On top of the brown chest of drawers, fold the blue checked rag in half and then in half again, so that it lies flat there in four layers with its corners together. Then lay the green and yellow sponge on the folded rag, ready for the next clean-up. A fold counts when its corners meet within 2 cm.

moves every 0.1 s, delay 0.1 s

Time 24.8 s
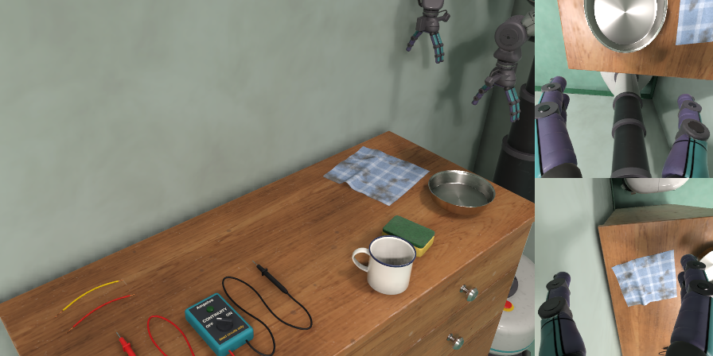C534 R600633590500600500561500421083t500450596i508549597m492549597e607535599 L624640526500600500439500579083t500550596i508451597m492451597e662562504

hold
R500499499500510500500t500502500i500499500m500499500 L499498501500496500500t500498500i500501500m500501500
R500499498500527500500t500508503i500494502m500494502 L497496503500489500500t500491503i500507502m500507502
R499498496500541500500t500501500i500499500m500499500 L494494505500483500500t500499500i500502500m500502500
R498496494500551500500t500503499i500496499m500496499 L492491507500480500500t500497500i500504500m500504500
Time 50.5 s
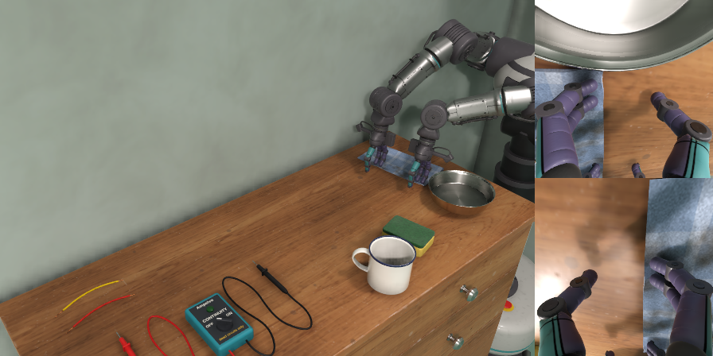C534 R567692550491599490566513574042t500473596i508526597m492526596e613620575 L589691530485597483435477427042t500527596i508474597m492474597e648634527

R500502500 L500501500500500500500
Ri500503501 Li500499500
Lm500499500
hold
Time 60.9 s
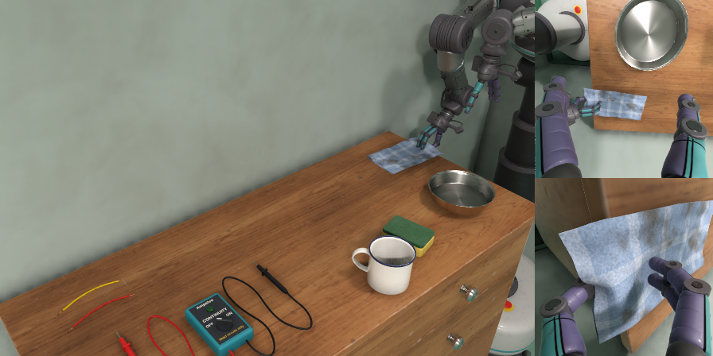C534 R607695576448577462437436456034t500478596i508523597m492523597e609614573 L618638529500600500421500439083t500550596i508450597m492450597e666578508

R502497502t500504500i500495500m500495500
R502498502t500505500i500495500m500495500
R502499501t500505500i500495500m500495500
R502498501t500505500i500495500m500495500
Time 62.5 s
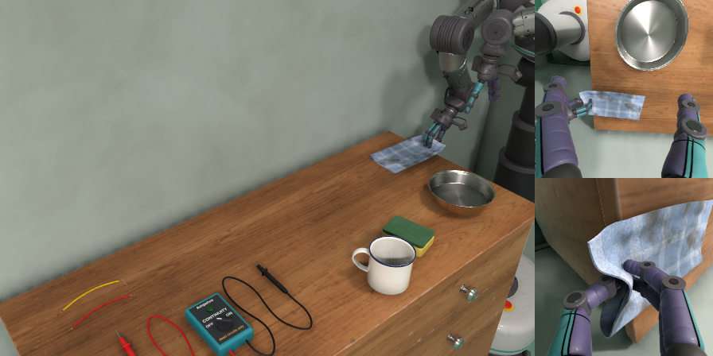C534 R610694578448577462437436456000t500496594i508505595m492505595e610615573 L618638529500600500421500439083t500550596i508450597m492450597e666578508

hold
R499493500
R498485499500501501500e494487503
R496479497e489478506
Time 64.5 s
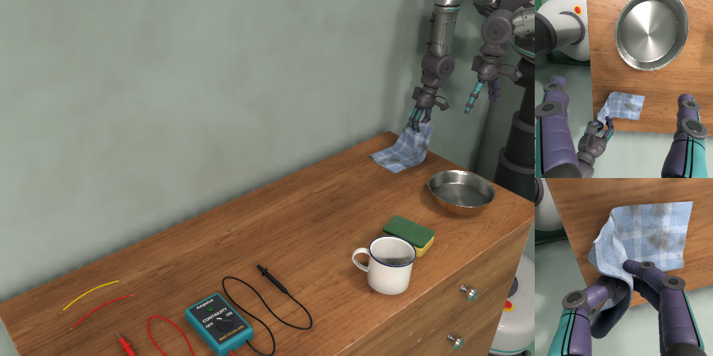C534 R598676569482598488420479444000t500496594i508505595m492505595e609579581 L618638529500600500421500439083t500550596i508450597m492450597e666578508

R478501483517500476500
R475503480516500477500
R476509482513500482500
R479514485509500487500
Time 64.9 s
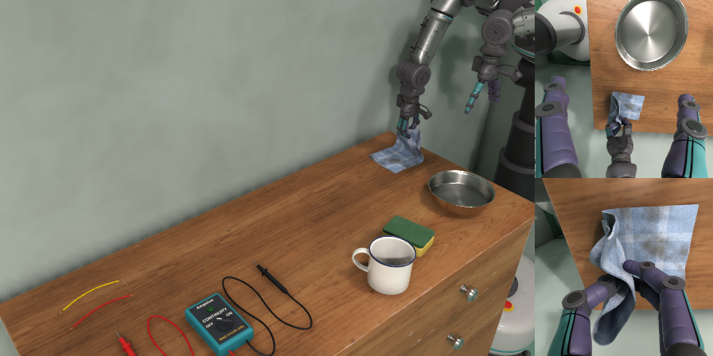C534 R589678563511599508419513443000t500496594i508505595m492505595e610586576 L618638529500600500421500439083t500550596i508450597m492450597e666578508

R483517488505500492500
R488518491503500496500
R491517494
R494513496
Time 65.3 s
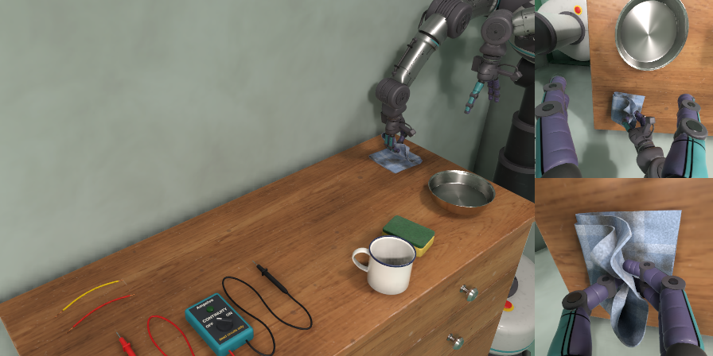C534 R583685558522596516421527445000t500496594i508505595m492505595e606604575 L618638529500600500421500439083t500550596i508450597m492450597e666578508

R497509497
R499505498
hold
R500500500
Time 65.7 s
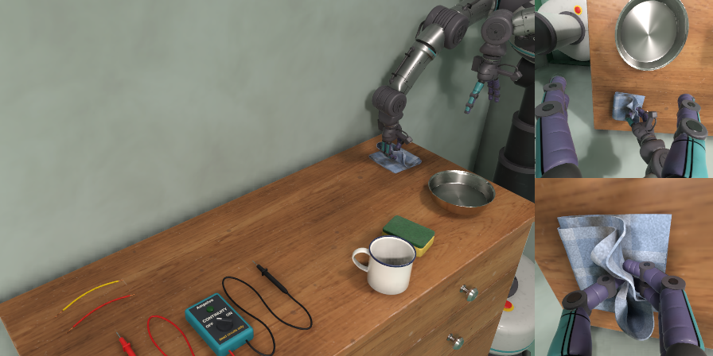C534 R581689557522596515421527445000t500496594i508505595m492505595e606611576 L618638529500600500421500439083t500550596i508450597m492450597e666578508

hold
hold
hold
hold
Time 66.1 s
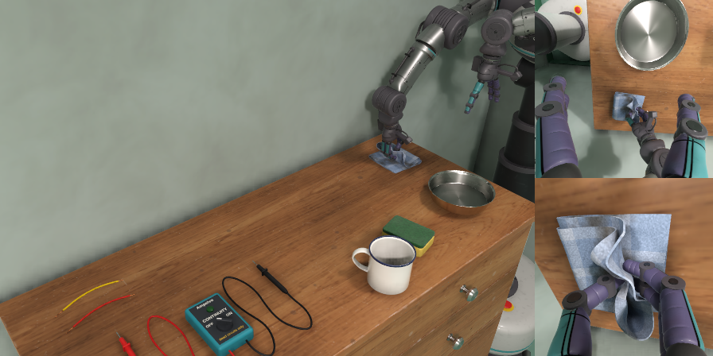C534 R581689557522596515421527445000t500496594i508505595m492505595e606611576 L618638529500600500421500439083t500550596i508450597m492450597e666578508

R499500500
hold
R500499500
hold
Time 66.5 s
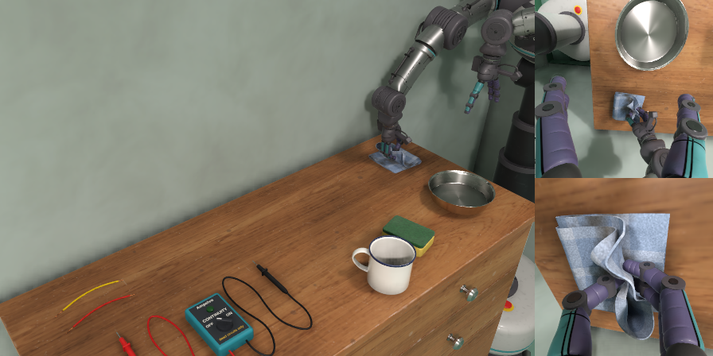C534 R581689557522596515421527445000t500496594i508505595m492505595e606611576 L618638529500600500421500439083t500550596i508450597m492450597e666578508

hold
R500500500499500501500
R498501498498499503500t500505497i500496498m500495498
R496502497496499505500t500501500i500499500m500499500
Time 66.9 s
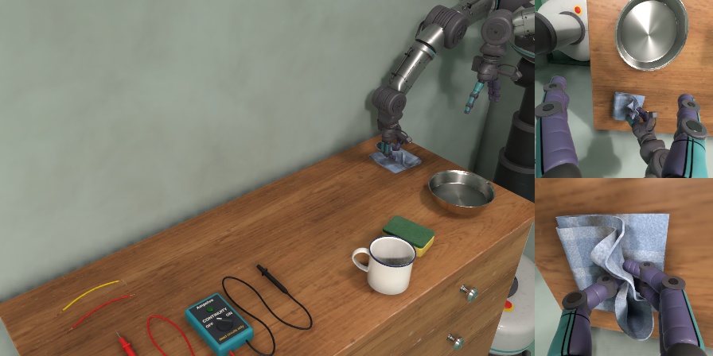C534 R581689557521597514421525444000t500496594i508505595m492505595e606611576 L618638529500600500421500439083t500550596i508450597m492450597e666578508

R496502497496500506500t500493502i500506501m500506501
R497501498496500506500t500494502i500504501m500504501
R497500498495500506500t500490502i500508501m500508501
R496500497494500507500t500496501i500503501m500502501
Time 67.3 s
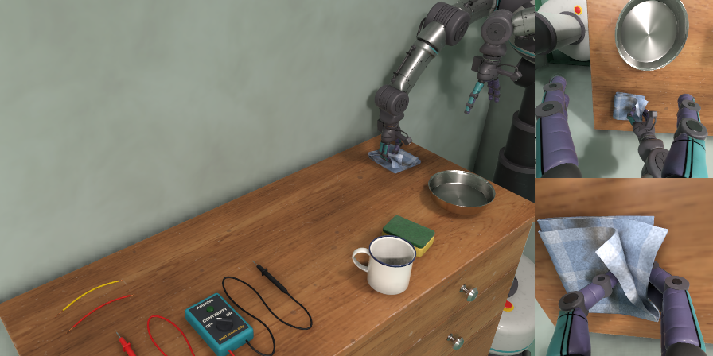C534 R579690556512599509419515443006t500491596i508508596m492509596e606609575 L618638529500600500421500439083t500550596i508450597m492450597e666578508

R495500497495500507500t500495500i500505500m500504500
R495499497495500507500t500499500i500501500m500501500
R496499497494500508500t500496500i500504500m500505500
R495499497495500508500t500499500i500501500m500502500
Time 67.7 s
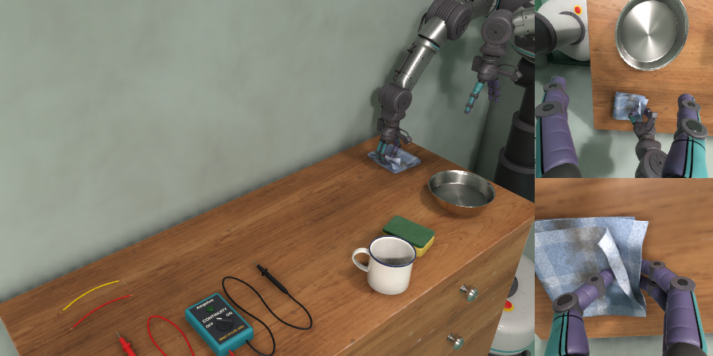C534 R576690554499600499419499442015t500486596i508513597m492513597e606604575 L618638529500600500421500439083t500550596i508450597m492450597e666578508

R494499496496500506500t500496500i500505500m500505500
R494499496496500506500t500499500i500501500m500501500
R494499496495500506500t500496500i500504500m500504500
R495499496496500505500t500499500i500501500m500501500
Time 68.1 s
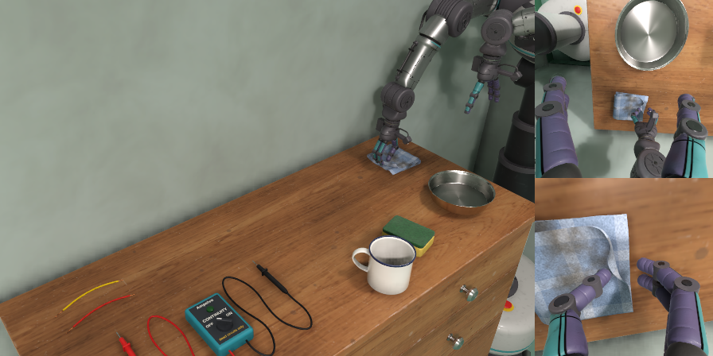C534 R574689552490599493419487443021t500484596i508516597m492516597e606603575 L618638529500600500421500439083t500550596i508450597m492450597e666578508

R495500496497500504500t500495500i500505500m500504500
R496500496t500493500i500507500m500507500
R498500498499500501500t500491500i500509500m500509500
hold
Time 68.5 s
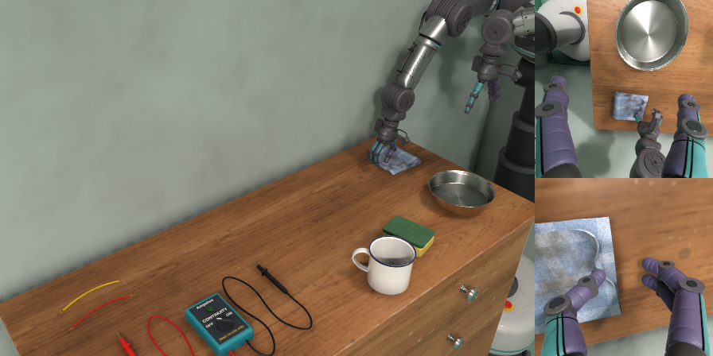C534 R572689551486599490420483443031t500478596i508521597m492521597e606603575 L618638529500600500421500439083t500550596i508450597m492450597e666578508

hold
hold
hold
hold
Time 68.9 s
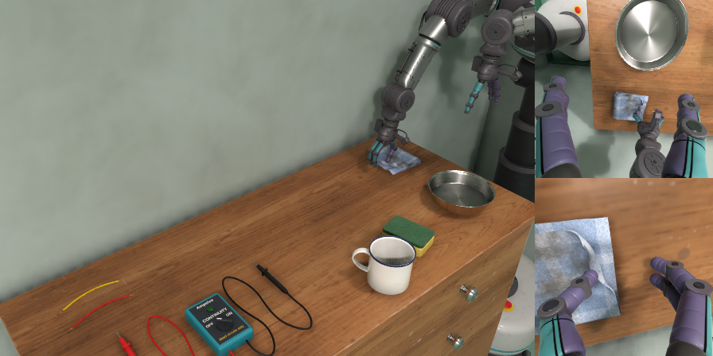C534 R572689551486598490420482443042t500473596i508526597m492526597e606604575 L618638529500600500421500439083t500550596i508450597m492450597e666578508

R503495501
R506492502
R510493502
R514496501
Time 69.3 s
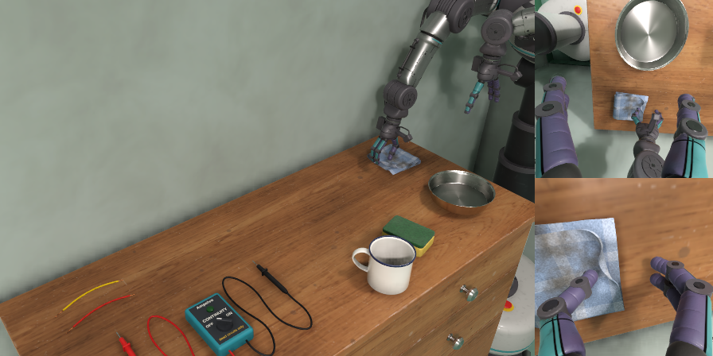C534 R574687551486598489420482443042t500473596i508526597m492526597e607601575 L618638529500600500421500439083t500550596i508450597m492450597e666578508

R513502497
R509506494
R501505492
R495503491
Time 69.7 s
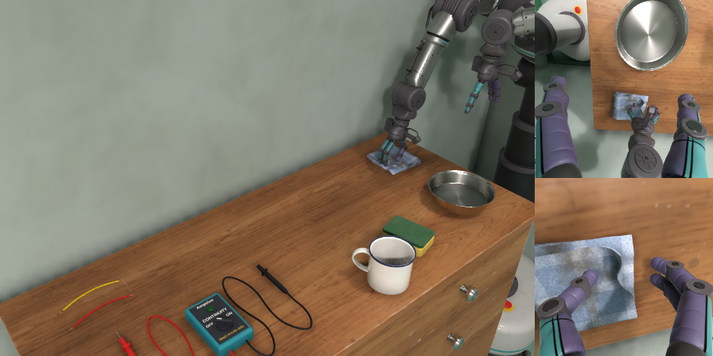C534 R578689549486598490420482443042t500473596i508526597m492526597e609601573 L618638529500600500421500439083t500550596i508450597m492450597e666578508

R492502492
R492500493
R492500494
R493500496
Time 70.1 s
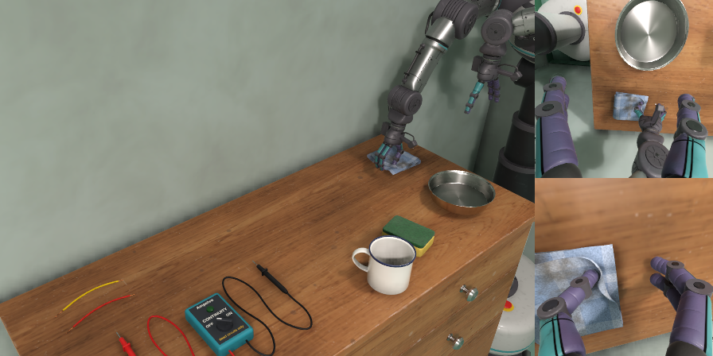C534 R575689546486598490420482443042t500473596i508526597m492526597e609604572 L618638529500600500421500439083t500550596i508450597m492450597e666578508

R495501497
R497502498
hold
R499500500
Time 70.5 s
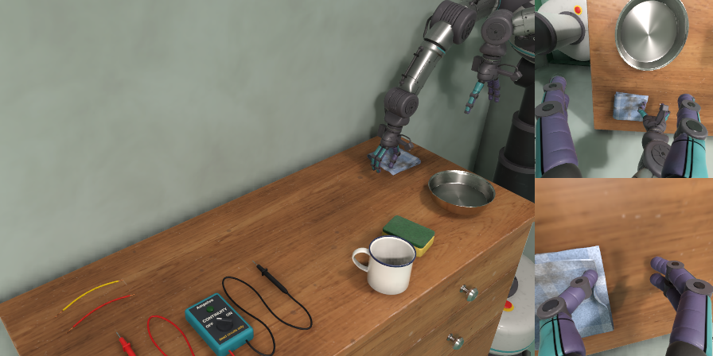C534 R573690545486598490420482443042t500473596i508526597m492526597e609607573 L618638529500600500421500439083t500550596i508450597m492450597e666578508

hold
hold
hold
R501502502
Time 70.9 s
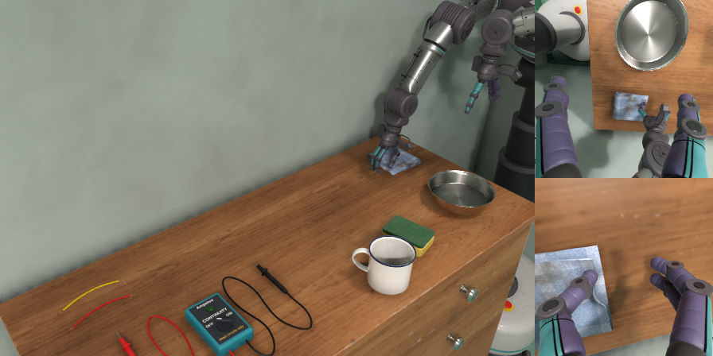C534 R572690545486598490420482443042t500473596i508526597m492526597e609607573 L618638529500600500421500439083t500550596i508450597m492450597e666578508

R501504503
R500504502
R500502500
R500501500
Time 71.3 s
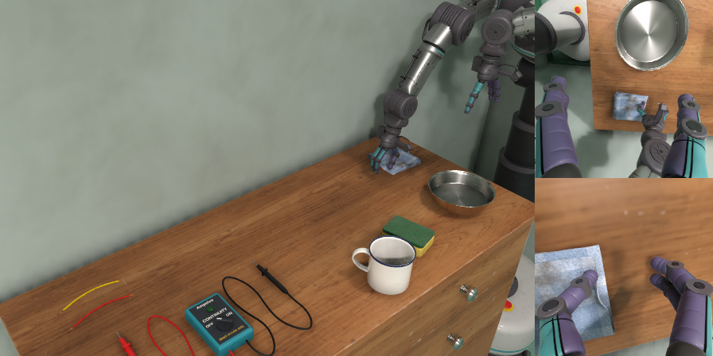C534 R572691546486598490420482443042t500473596i508526597m492526597e608608573 L618638529500600500421500439083t500550596i508450597m492450597e666578508

R500501500
hold
hold
hold
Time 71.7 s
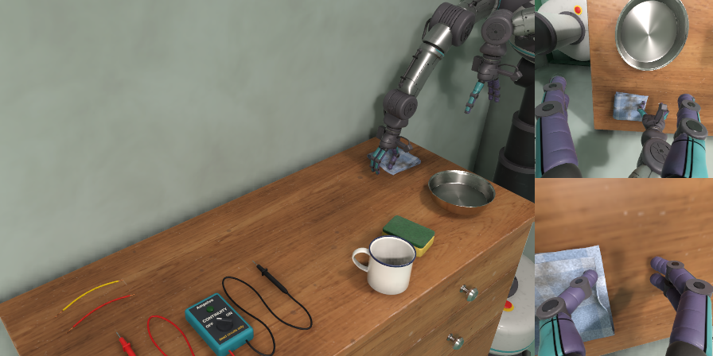C534 R572691546486598490420483443042t500473596i508526597m492526597e608608573 L618638529500600500421500439083t500550596i508450597m492450597e666578508

hold
R500501500
hold
hold
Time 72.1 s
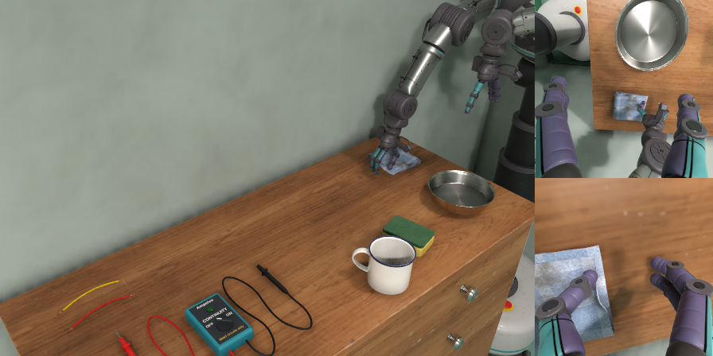C534 R572691545486598490420483443042t500473596i508526597m492526597e608608573 L618638529500600500421500439083t500550596i508450597m492450597e666578508

hold
hold
hold
hold
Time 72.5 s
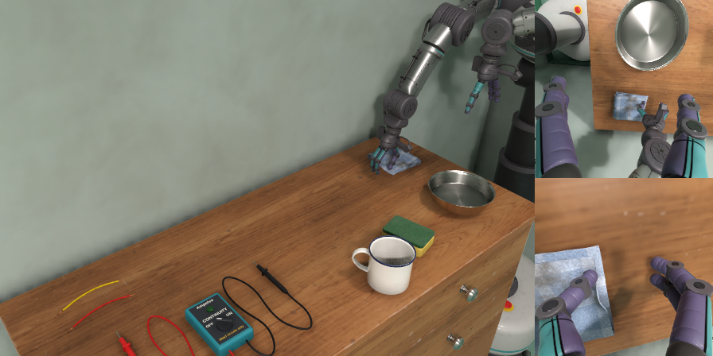C534 R572691545486598490420483443042t500473596i508526597m492526597e608608573 L618638529500600500421500439083t500550596i508450597m492450597e666578508

hold
hold
hold
hold
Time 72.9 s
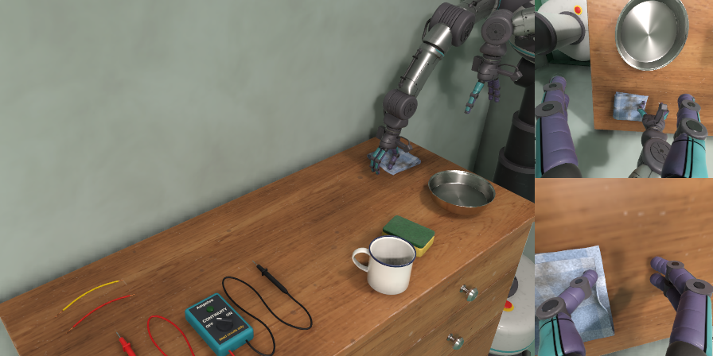C534 R572691545486598490420483443042t500473596i508526597m492526597e608608573 L618638529500600500421500439083t500550596i508450597m492450597e666578508

hold
hold
R501496504
R502492508
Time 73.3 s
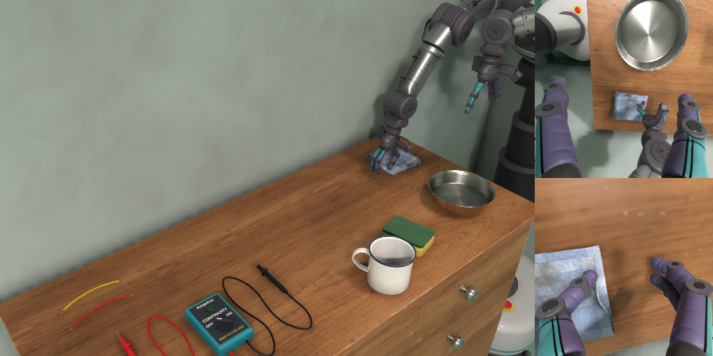C534 R572691546486598490420483443042t500473596i508526597m492526597e608608573 L618638529500600500421500439083t500550596i508450597m492450597e666578508

R499493513
R496496517
R493500512
R492503503
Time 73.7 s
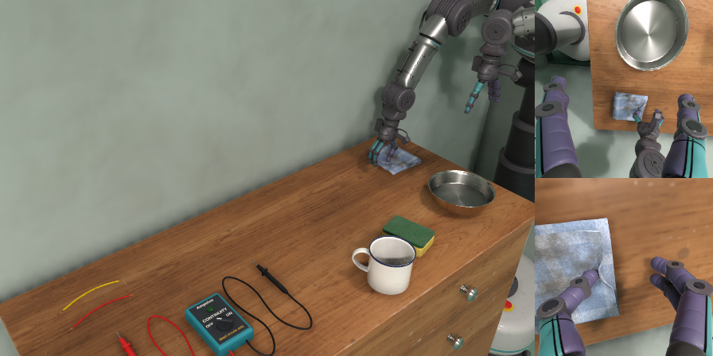C534 R572689552486598490420482443042t500473596i508526597m492526597e606603575 L618638529500600500421500439083t500550596i508450597m492450597e666578508

R493505498500500501500
R496505497
R498504498
R499503499
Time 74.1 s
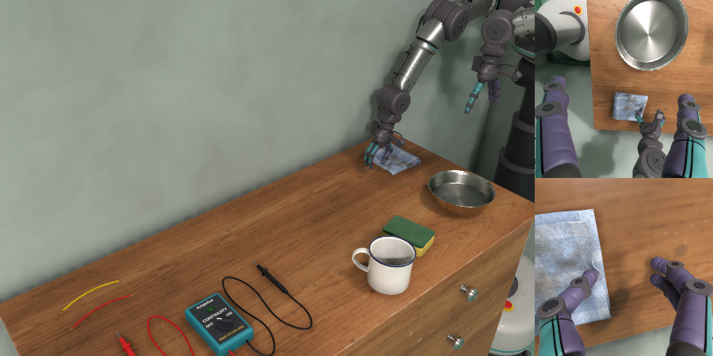C534 R569691551485598490420482443042t500473596i508526597m492526597e605607576 L618638529500600500421500439083t500550596i508450597m492450597e666578508

hold
hold
hold
Rt500501500 Lt500504498i500496498m500496498
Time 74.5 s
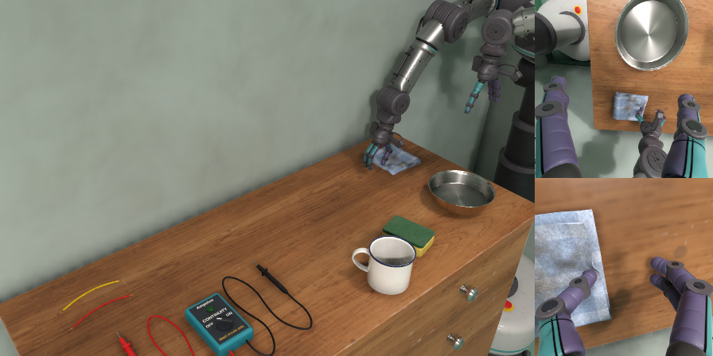C534 R569691551485598490420482443043t500472596i508526597m492526597e605607576 L618638529500600500421500439083t500550596i508450597m492450597e666578508

Lt500512493i500488493m500488493
Lt500519487i500481487m500481487
Rt500501500 Lt500519485i500480485m500480485
Lt500513488m500486488
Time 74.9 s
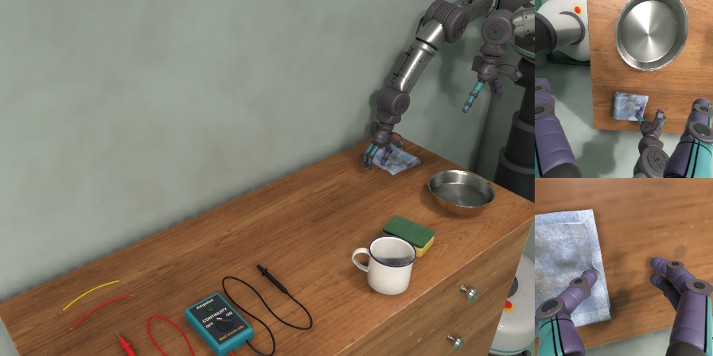C534 R569691551485598490420482443042t500473596i508526597m492526597e605607576 L618638529500600500421500439083t500564588i508437589m492438589e666578508

hold
Rt500501500
hold
L499499499499502500500t500500501
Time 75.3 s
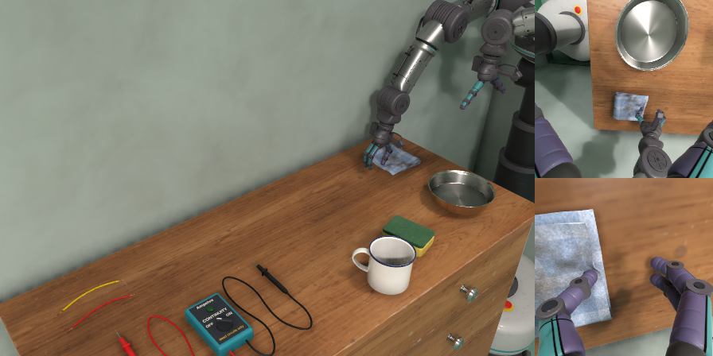C534 R569691551485598490420482443042t500473596i508526597m492526597e605607576 L618638529500600500421500439083t500573579i508429582m492427580e666578508

L493497492493510501500t500497503i500500501m500502502
R500498500499500500500 L486496484486519502500t500499501i500500499m500501501
R500482501497500504500 L482495480483523502500t500500501i500500499
R500464501494500508500 L481494478483524502500t500496504i500503503m500503504
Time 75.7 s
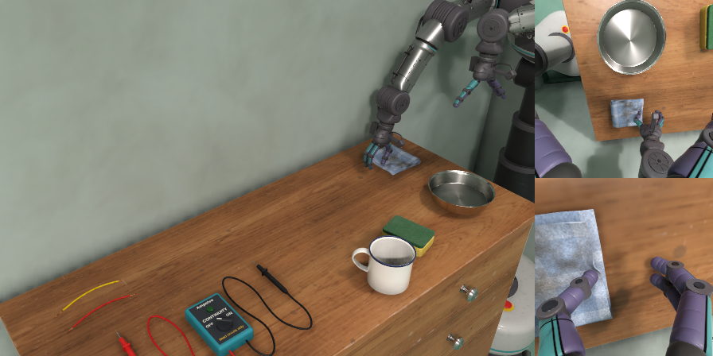C534 R569690551485598489420481443042t500473596i508526597m492526597e605607576 L614637524497599486411491456083t500571581i508431583m492429582e665578510

R499450500493499509500 L480493477483524503500t500499500i500499499m500501500
R497444499493499509500t500499500 L479494476483524503500t500498502i500502502m500503503
R494442498493499509500 L478495474482523502500t500502498i500500499m500498498
R492442497493499509500 L478495474482523502500t500499501i500501500m500500499
